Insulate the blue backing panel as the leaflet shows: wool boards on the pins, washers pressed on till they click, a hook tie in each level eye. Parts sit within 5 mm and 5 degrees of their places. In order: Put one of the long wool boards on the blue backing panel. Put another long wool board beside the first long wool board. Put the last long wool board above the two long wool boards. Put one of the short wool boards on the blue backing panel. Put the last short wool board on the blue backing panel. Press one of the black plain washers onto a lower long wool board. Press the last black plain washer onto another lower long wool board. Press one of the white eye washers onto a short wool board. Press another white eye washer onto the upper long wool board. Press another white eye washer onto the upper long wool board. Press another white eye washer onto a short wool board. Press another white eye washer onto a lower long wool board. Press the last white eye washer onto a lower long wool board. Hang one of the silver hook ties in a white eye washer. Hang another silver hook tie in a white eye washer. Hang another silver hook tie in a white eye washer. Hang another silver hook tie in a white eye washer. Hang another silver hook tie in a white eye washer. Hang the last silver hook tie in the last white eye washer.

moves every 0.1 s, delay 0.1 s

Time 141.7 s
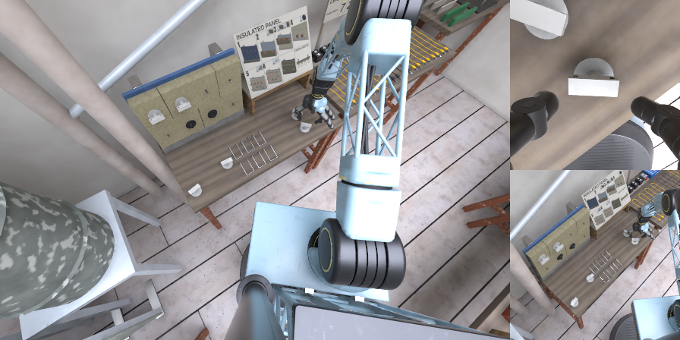C565 R573732434500600500597500476070t500453676i530625657m500546678r470624657e565566371

R499512500
R499523500t500502500m500498500
R499530500m500496500
R499524501t500509499i500495504m500487498r500496504
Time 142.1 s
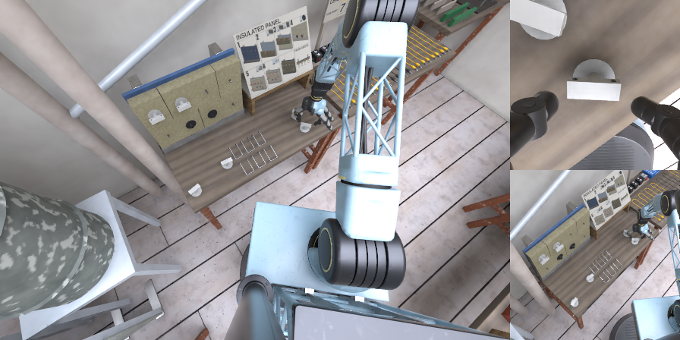C565 R573736434500600500597500476069t500453676i530625657m500545678r470624657e564569373

R500515499t500501500i500499500m500499500r500501500
Ri500501499
hold
Rt500502500m500498500
